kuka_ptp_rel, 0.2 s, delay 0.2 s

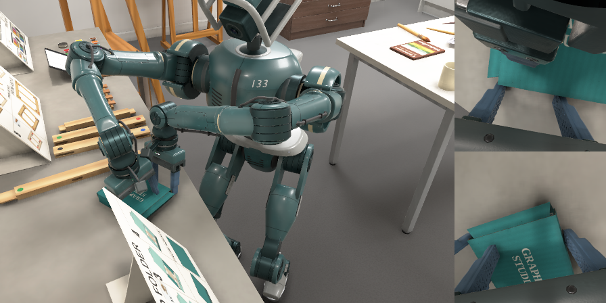R joints 114 28 -118 92 -59 77 -21, 456 -119 33, -17 5 -98, 95 -26 -18, 90. L joints 107 -6 -103 96 -85 77 -90, 359 -112 16, 19 1 -98, -19 -98 -5, 65. Torso joints 254. Base. Camera 1035 414 761, -72 -35 -60, -44 90 0

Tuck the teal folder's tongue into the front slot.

R: PTP_REL {A1 0.19, A2 -0.32, A3 0.04, A4 -1.17, A5 1.49, A6 0.98, A7 -0.84}
R: GRIP(89.5)
L: PTP_REL {A1 -0.32, A2 0.49, A3 0.91, A4 0.45, A5 0.99, A6 0.75, A7 -7.95}
